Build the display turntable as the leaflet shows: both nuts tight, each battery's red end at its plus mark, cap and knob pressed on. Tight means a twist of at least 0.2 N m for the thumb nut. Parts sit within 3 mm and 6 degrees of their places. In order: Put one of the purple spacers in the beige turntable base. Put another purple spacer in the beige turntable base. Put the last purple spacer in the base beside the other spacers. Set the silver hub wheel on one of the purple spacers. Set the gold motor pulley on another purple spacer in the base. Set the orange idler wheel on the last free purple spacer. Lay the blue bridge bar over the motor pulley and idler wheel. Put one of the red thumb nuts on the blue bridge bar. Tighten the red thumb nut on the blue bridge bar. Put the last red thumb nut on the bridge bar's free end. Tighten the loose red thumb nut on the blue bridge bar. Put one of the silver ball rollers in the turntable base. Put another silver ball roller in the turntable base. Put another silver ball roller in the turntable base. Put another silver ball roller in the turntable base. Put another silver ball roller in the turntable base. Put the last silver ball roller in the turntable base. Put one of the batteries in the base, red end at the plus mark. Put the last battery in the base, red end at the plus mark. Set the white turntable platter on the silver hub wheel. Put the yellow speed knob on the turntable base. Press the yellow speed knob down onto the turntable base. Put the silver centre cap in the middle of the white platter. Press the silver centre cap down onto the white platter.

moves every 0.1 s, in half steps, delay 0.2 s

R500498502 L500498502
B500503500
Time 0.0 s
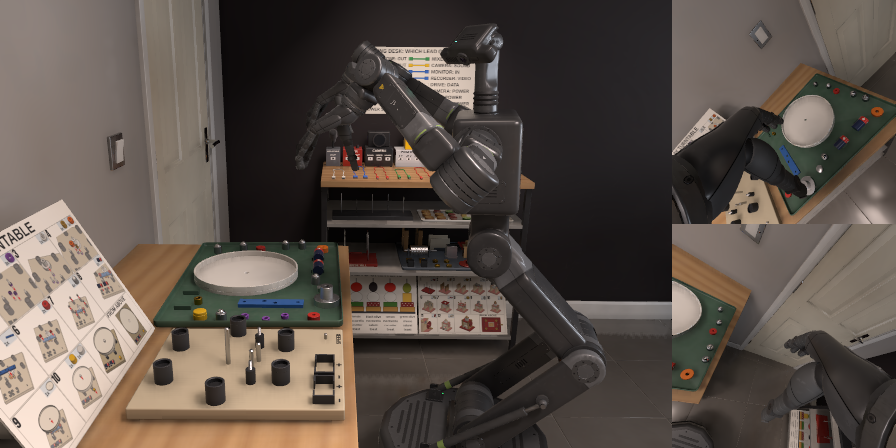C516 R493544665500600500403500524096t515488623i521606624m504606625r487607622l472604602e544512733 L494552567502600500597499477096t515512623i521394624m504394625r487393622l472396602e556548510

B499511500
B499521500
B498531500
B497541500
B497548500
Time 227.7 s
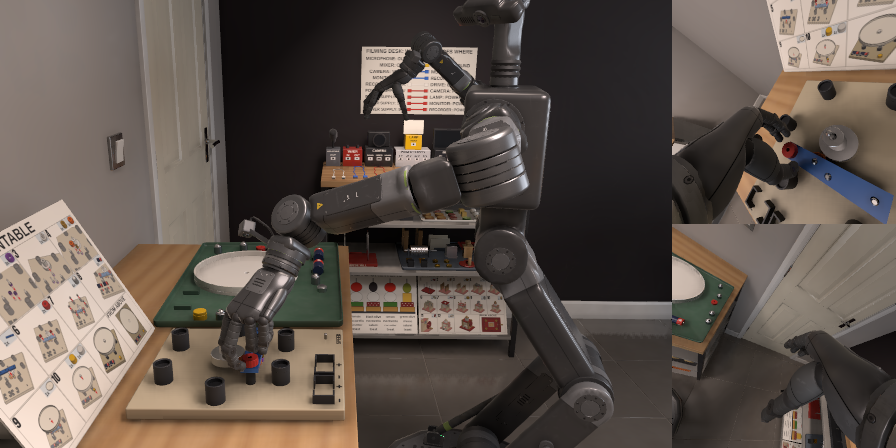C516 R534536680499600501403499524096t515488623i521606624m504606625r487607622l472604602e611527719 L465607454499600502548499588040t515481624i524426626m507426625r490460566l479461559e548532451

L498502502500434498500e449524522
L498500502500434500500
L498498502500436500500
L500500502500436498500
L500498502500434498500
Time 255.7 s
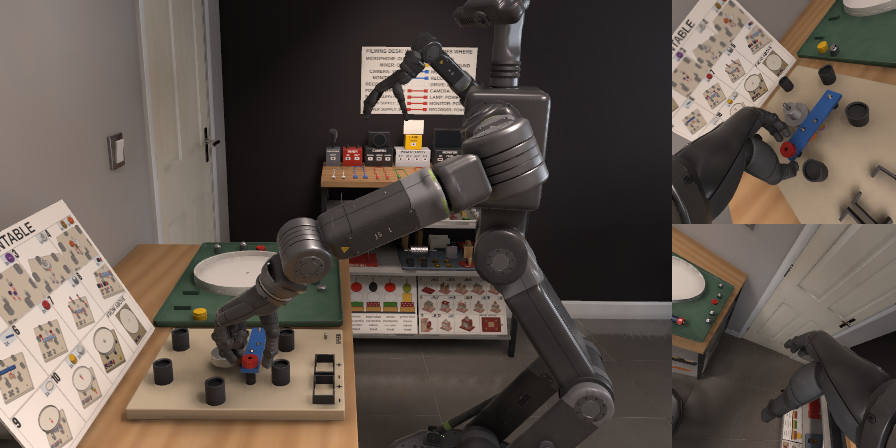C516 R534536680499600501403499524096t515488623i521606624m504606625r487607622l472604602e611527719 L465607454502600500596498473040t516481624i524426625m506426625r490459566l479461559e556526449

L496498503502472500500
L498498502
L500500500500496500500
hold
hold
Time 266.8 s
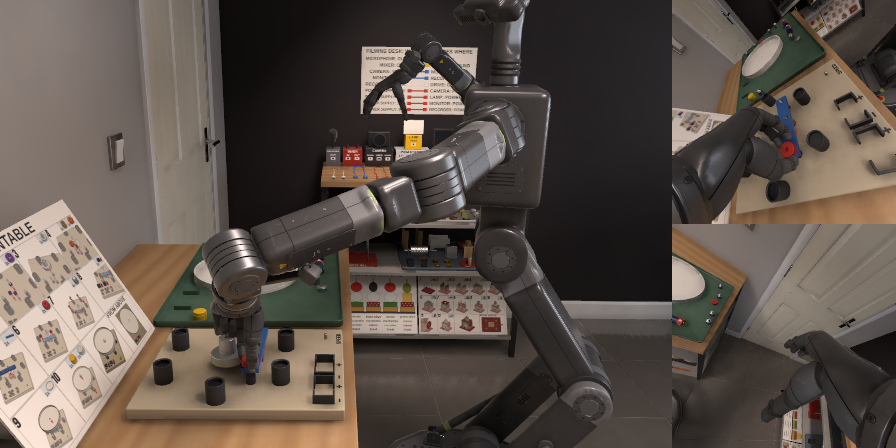C516 R534536680500600501403499524096t515488623i521606624m504606625r487607622l472604602e612527719 L464608454501600499518499402030t518477624i525431625m504432625r490459557l478460552e531539459

Lt499500500i499500500r500500503l500500502
Lt499499500m501499500r500500502l501500502
Lr500500502
Lr500500502l500500502
Lr500500502l500500502
L500492500r500500502
L498484502r500500502l500500502
L499472504l500500501
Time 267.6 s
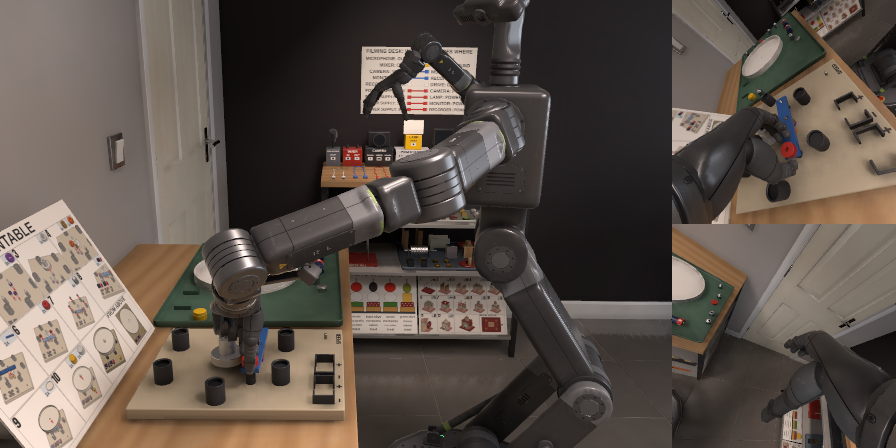C516 R534536680500600501403499524096t515488623i521606624m504606625r487607622l472604602e612527719 L464608454501600499518499402036t515479624i524428625m506427625r490460565l479461558e531539459

L498464509
L496460523500498500500
L492462544500494500500
L488466569500490500500
L486466590500488500500
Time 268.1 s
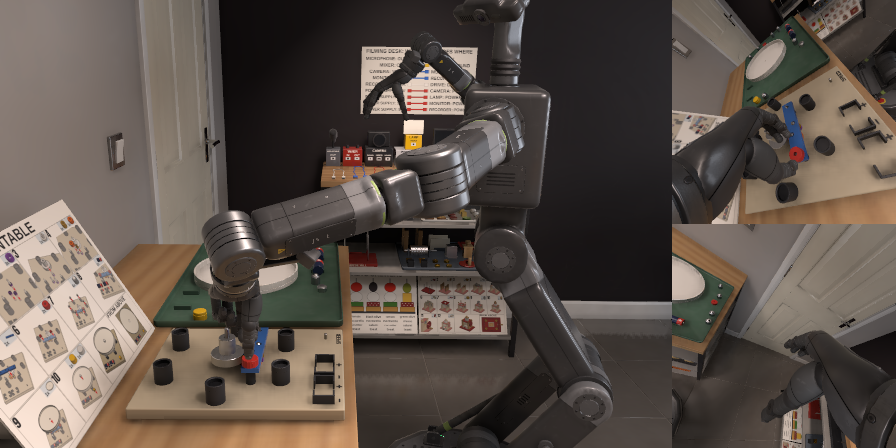C516 R534536680500600501403499524096t515488623i521606624m504606625r487607622l472604602e612527719 L463600457501600499519499402036t515479624i524428625m506427625r490460566l479461560e535535457

L485470603500488500500
L483474607500486500500
L481482603500488500500
L483492603500490500500
L485502605502490500500
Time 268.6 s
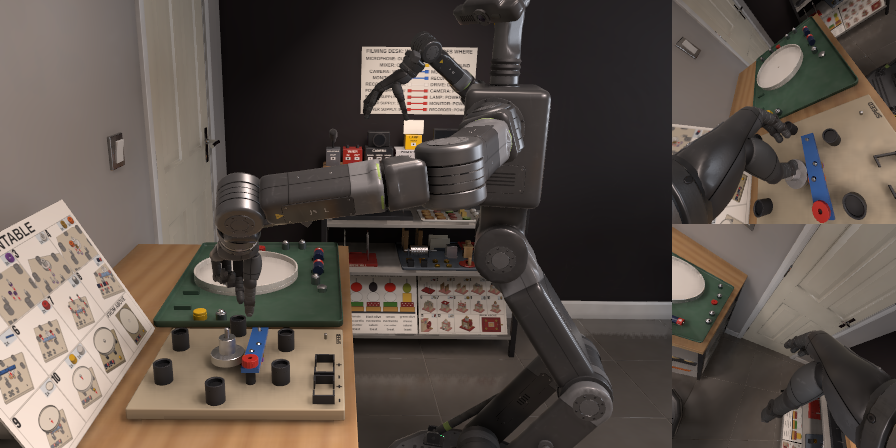C516 R534536680500600501403499524096t515488623i521606624m504606625r487607622l472604602e612527719 L460593481501600498530498404036t515479624i524428625m506427625r490460566l479461560e538533455

L487508606502492502500e478500510
L492510607500494502500
L495508607500494500500
L496508609500492500500
L494508609500492500500
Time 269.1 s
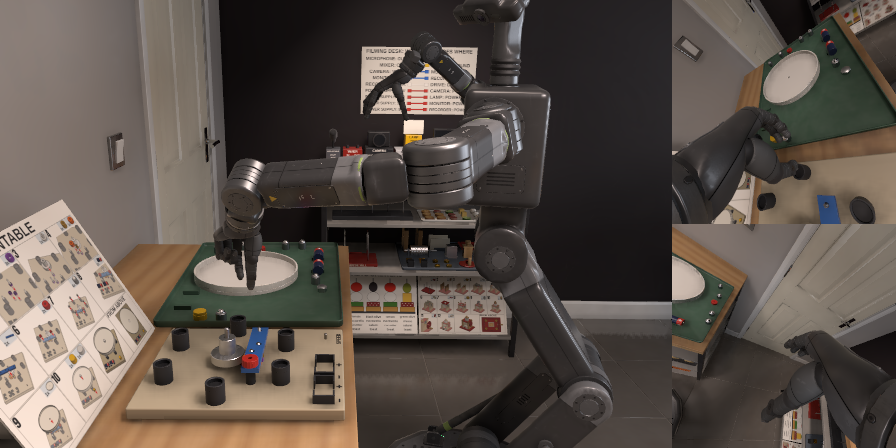C516 R534536680500600500403499524096t515488623i521606624m504606625r487607622l472604602e612526719 L456594508501600499536498407036t515479624i524428625m506427625r490460566l479461560e532534458

L493508607500494502500
L493506605502494502500e453504533
L493506607502494500500
L492508607500492500500
L490512608500492500500
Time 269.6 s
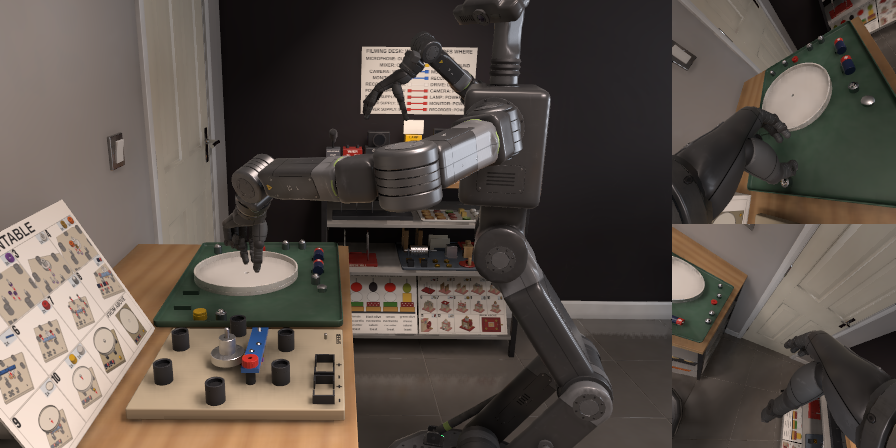C516 R534536680500600500403499524096t515488623i521606624m504606625r487607622l472604602e611527719 L455597536501600499542499409036t515479624i524428625m506427625r490460566l479461560e520536466

L488512608500494502500
L487510606500494502500e445504565
L489508606500494500500
L489506604500492500500
L491508605500492500500
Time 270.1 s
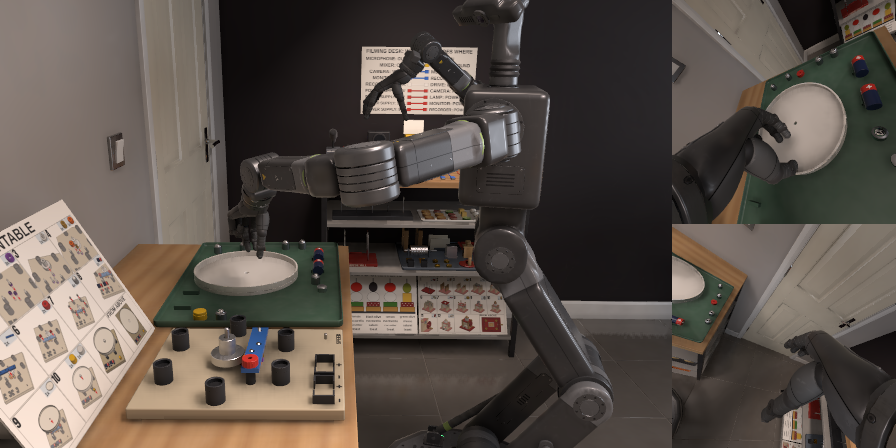C516 R534536680499600500403499524096t515488623i521606624m504606625r487607622l472604602e612526719 L452600564501600499547498412036t515479624i524428625m506427625r490460566l479461560e506538483

L491510605500494502500
L493510605500494502500e461506587
L495508605500492502500
L496506609502492502500
L496508600502494502500
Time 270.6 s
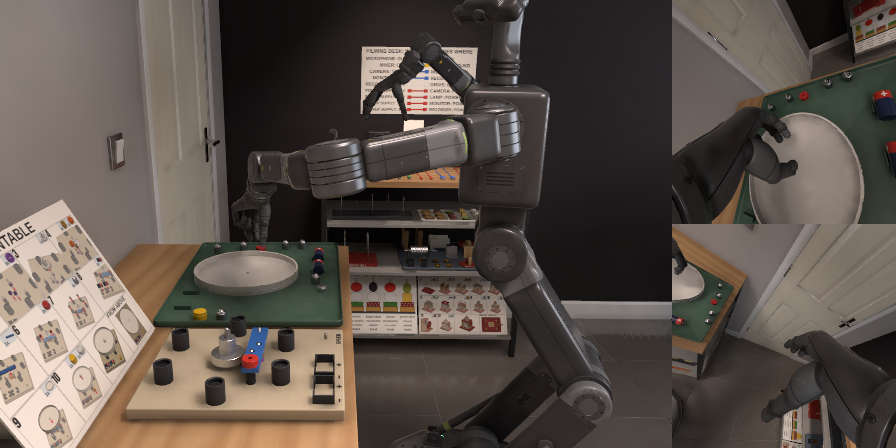C516 R534537681500600500403500524096t515488623i521606624m504606625r487607622l472604602e611527719 L450602592502600499553498415036t515479624i524428625m506427625r490460566l479461560e495541505

L496510590500496502500e486506588
L496512568500496500500
L495514550
L496516533
L495512529
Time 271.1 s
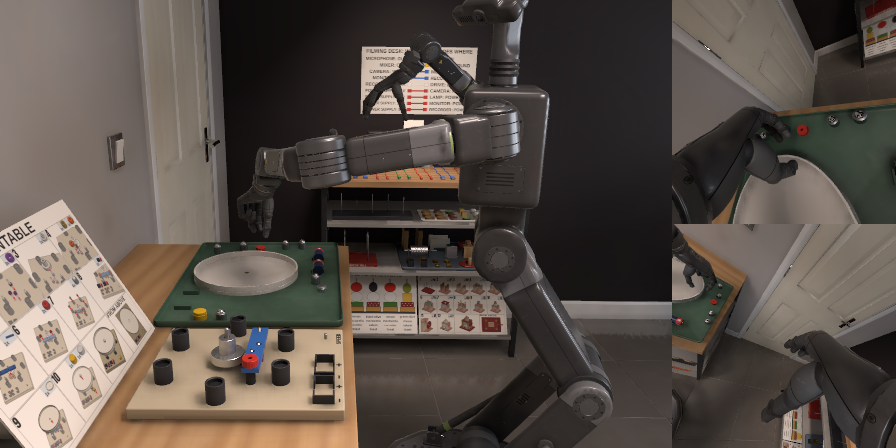C516 R534536681500600500403499524096t515488623i521606624m504606625r487607622l472604602e611527719 L448605615502600499557498418036t515479624i524428625m506427625r490460566l479461560e492543525

L495516525500500502500
L495520527
L495520525
L496516523
L497512517
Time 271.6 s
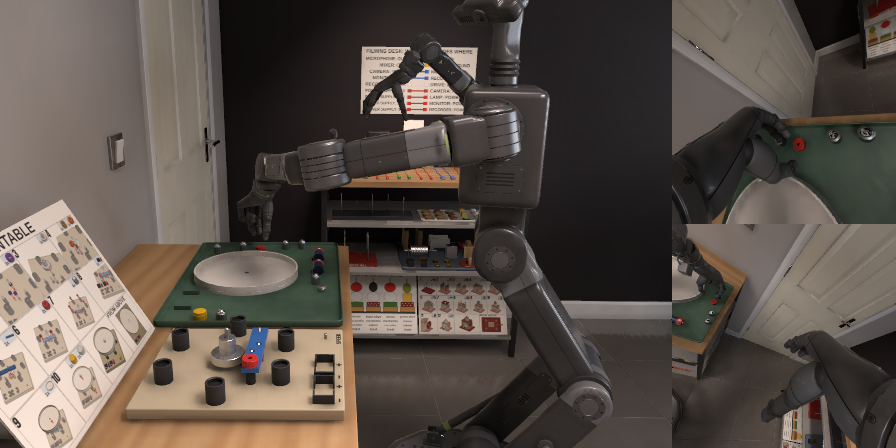C516 R534536681500600500403499524096t515488623i521606624m504606625r487607622l472604602e611527719 L447610623502600499557498418036t515479624i524428625m506427625r490460566l479461560e492547535

L500508510
hold
L502498500
hold
hold
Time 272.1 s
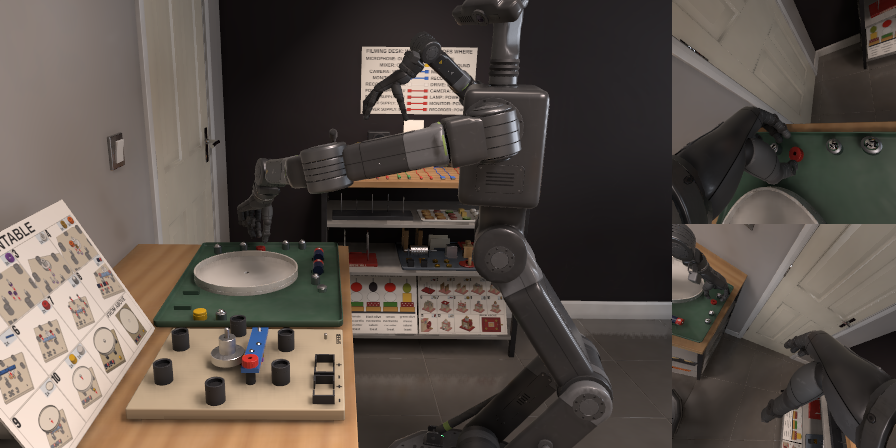C516 R534536681500600500403499524096t515488623i521606624m504606625r487607622l472604602e611527719 L446613627501600499557498418036t515479624i524428625m506427625r490460566l479461560e493548538

hold
hold
L501496496
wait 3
L501502496
L501506496
L501510494
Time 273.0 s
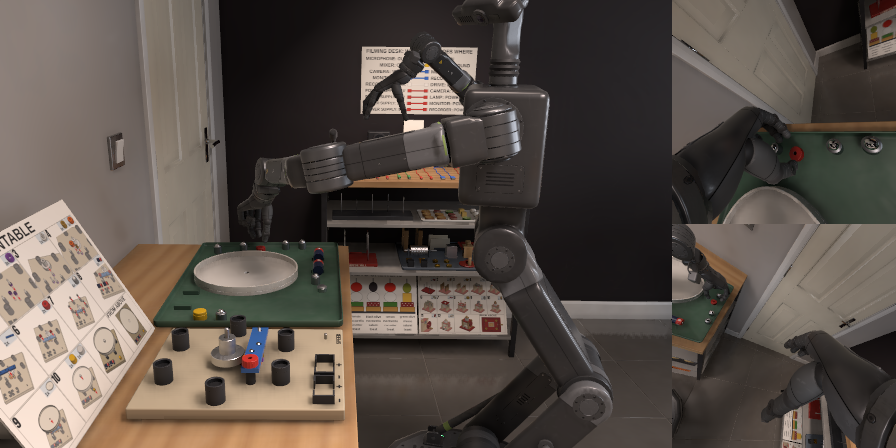C516 R534536681500600500403500524096t515488623i521606624m504606625r487607622l472604602e611527719 L446613627501600499557498418036t515479624i524428625m506427625r490460566l479461560e493548538

L501514494
L499516496
L500516498
L502514500
L504514497
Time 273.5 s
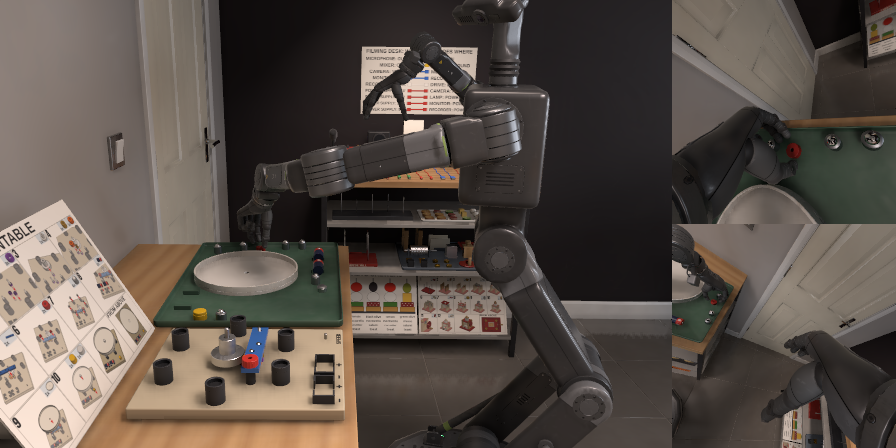C516 R534536681500600500403500524096t515488623i521606624m504606625r487607622l472604602e611527719 L446617626501600499557498418036t515479624i524428625m506427625r490460566l479461560e494550538

L502510498
L502504498
L502500498
hold
hold
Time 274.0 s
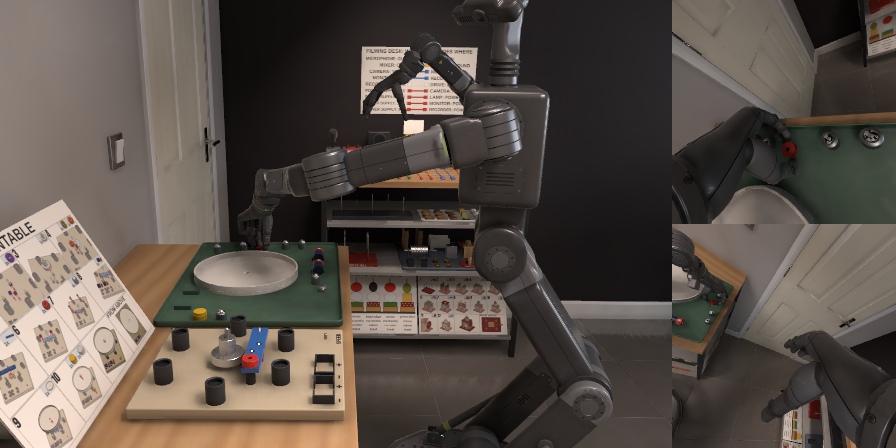C516 R534536681500600500403500524096t515488623i521606624m504606625r487607622l472604602e611527719 L446620626501600499557498418036t515479624i524428625m506427625r490460566l479461560e494552539

hold
L500500498t500495500i500505500m500504500
hold
L502500500t500495500i500505500m500504500
Lt500496500i500505500m500504500
Lt500496500i500505500m500504500
Lt500496500i500505500m500504500
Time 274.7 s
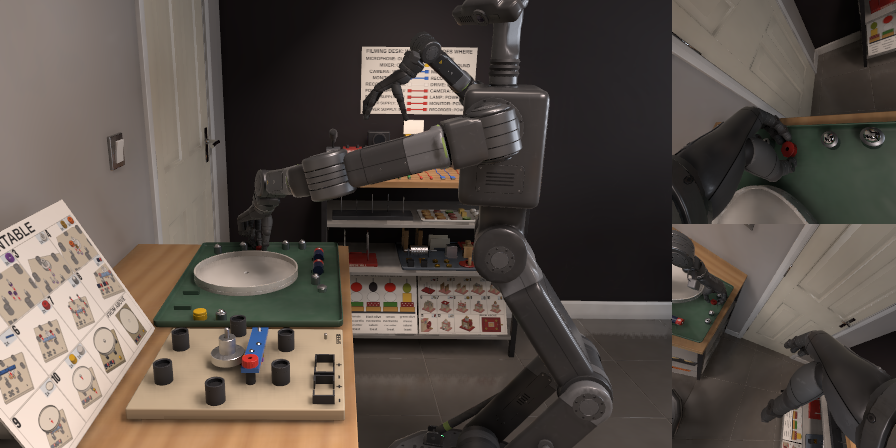C516 R534536681500600500403500524096t515488623i521606624m504606625r487607622l472604602e611527719 L446620626501600499557498418025t515473624i524434625m506432625r490460566l479461560e494552539

Lt500501500i500501500m500504500
Lm500504501
Li500499499m500505500
Lt500494499i499504499m500501499
Lt501486497i499507499m500503498r500500498l500500498
